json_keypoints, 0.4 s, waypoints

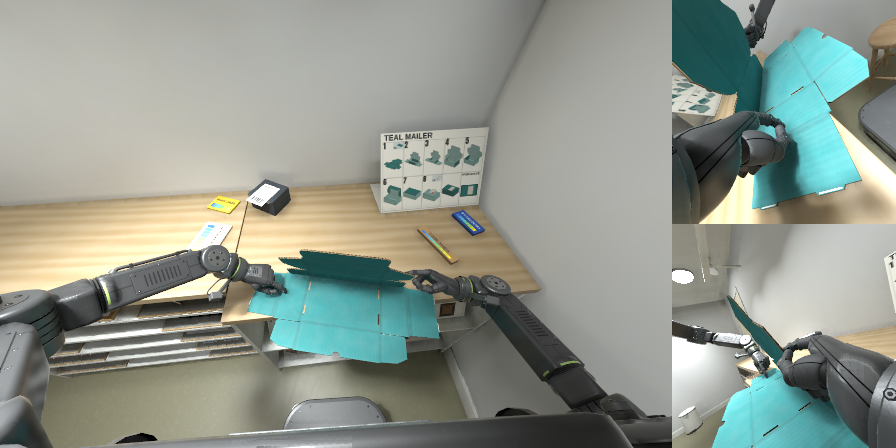R 372 -215 962, -38 89 -26, 82 45 35, 0, tips 28 65 79, 24 92 102, 4 33 54, -9 32 49, -19 32 46. L 445 186 868, 0 -3 -100, -9 100 -3, 0, tips 28 -66 80, 24 -92 102, 5 -34 54, -8 -31 49, -18 -32 45. Base. Head -3 48. Camera 130 -4 1510, 67 -3 -74, -5 -100 0
{"right": {"points": [416.7, -321.8, 992.9, 363.4, -219.5, 958.2, 379.8, -210.5, 965.1], "thumb": [27.5, 65.4, 79.4], "index": [24.2, 92.1, 102.3], "middle": [4.4, 33.4, 54.2], "ring": [-8.6, 31.5, 49.3], "little": [-18.6, 31.6, 46.1]}, "left": {"points": [445.4, 188.6, 987.6, 444.2, 195.5, 867.4, 446.0, 175.6, 867.9], "thumb": [27.9, -65.8, 79.7], "index": [24.1, -92.4, 102.2], "middle": [4.8, -34.0, 53.6], "ring": [-8.4, -31.4, 49.5], "little": [-18.1, -32.0, 45.4]}, "base": [0.0, 0.0, 0.000], "head": [-0.052, 0.837]}

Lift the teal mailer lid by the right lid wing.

{"right": {"points": [397.9, -312.7, 999.0, 343.3, -224.1, 938.3, 356.5, -212.1, 947.3], "thumb": [27.6, 65.7, 79.4], "index": [23.6, 89.7, 103.4], "middle": [4.4, 33.4, 54.1], "ring": [-8.8, 31.5, 49.7], "little": [-17.8, 31.3, 46.4]}, "left": {"points": [444.6, 185.8, 980.9, 443.3, 196.1, 861.0, 445.0, 176.2, 860.9], "thumb": [28.0, -66.3, 78.7], "index": [23.3, -85.2, 104.2], "ring": [-8.5, -31.4, 49.6], "little": [-18.0, -32.0, 45.2]}, "base": [0.1, -0.2, 0.000], "head": [-0.055, 0.837]}
